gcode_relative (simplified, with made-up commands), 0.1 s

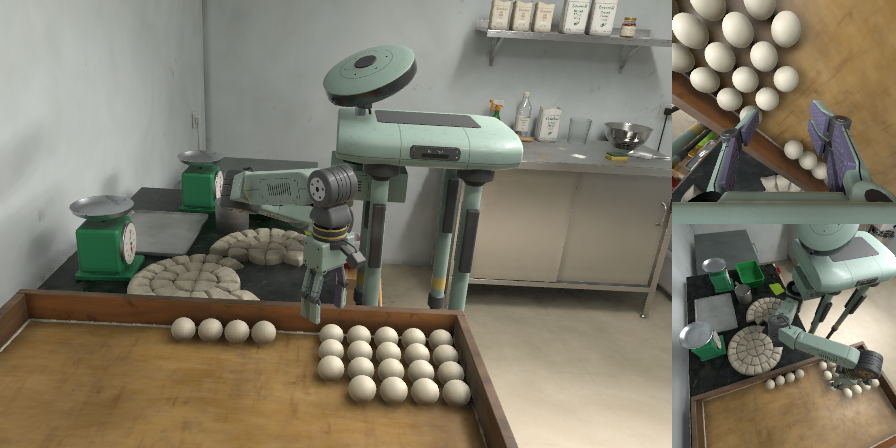R 218 531 159, 0 -1 -100, 71 70 -1, 64. Base. Camera 216 1521 717, -1 -93 -36, -100 -1 6

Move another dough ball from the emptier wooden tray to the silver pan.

G91 G1 X-3.9 Y5.8 Z-12.4
